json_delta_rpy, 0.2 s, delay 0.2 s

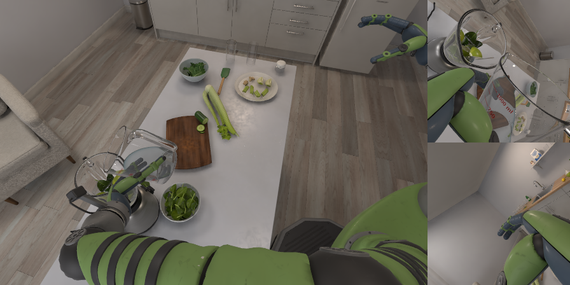R 508 -9 627, 56 82 -11, 82 -54 18, 118, tips 15 -28 141, 23 110 144, 6 110 144. L 539 626 454, 48 -87 -12, -54 -41 74, 102, tips 13 9 145, 24 -107 143, 6 -108 143. Camera 212 613 956, 50 -26 -82, -47 -88 -1

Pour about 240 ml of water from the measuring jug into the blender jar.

{"left": {"position": {"x": -0.6, "y": -0.3, "z": 3.5}, "rotation": {"roll": -3.2, "pitch": 1.5, "yaw": -0.3}, "grip": 0.73}}
